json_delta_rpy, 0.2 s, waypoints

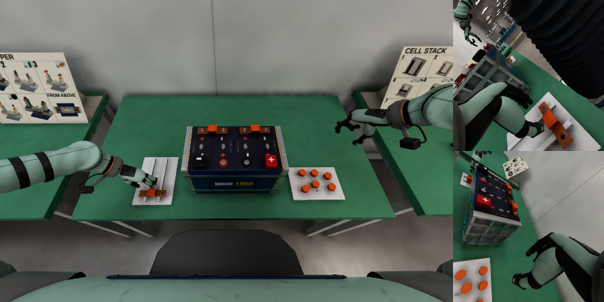R 410 -344 284, 0 0 -100, 76 65 0, 26, tips 13 13 104, 13 66 105, 5 37 62. L 337 286 93, -1 -1 -100, -1 100 -1, 38, tips 12 -14 104, 18 -64 105, 3 -65 105. Base. Head 0 54. Camera 90 0 703, 54 0 -84, 0 -100 0

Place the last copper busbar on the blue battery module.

{"right": {"position": {"x": 0.1, "y": -0.7, "z": -0.8}, "rotation": {"roll": -0.1, "pitch": -0.1, "yaw": 0.1}, "grip": 0.33, "thumb": {"thumb_x": 0.0, "thumb_y": -0.6, "thumb_z": 0.1}, "index": {"index_x": -0.1, "index_y": 0.2, "index_z": 0.0}, "middle": {"middle_x": 0.2, "middle_y": 0.0, "middle_z": 0.5}}, "left": {"position": {"x": -0.5, "y": -1.0, "z": -11.4}, "rotation": {"roll": 0.3, "pitch": -0.3, "yaw": 0.0}, "thumb": {"thumb_x": 0.1, "thumb_y": 0.2, "thumb_z": 0.0}, "index": {"index_x": 0.0, "index_y": -0.1, "index_z": 0.0}, "middle": {"middle_x": 0.0, "middle_y": 0.6, "middle_z": 0.0}}, "base": {"forward": 0.2, "left": 0.5, "turn_left": 0.0}}
